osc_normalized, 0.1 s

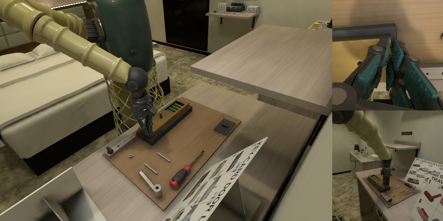R 717 -135 83, 0 1 -100, 5 -100 -1, 8. Base. Camera 1304 -265 620, -74 29 -61, 42 90 -9

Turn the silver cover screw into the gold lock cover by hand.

[-0.004, -0.018, 0.000, 0.000, -0.004, -0.329, 1.00, 0.000, 0.000, 0.000]
